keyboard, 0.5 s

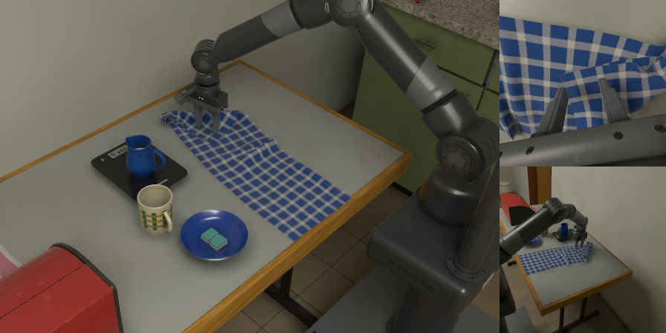R -73 1035 1363, 1 100 -1, -84 1 54, 46. Camera 1077, 3 66 75, 100 -5 0

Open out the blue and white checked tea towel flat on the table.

> f17 s2 e1
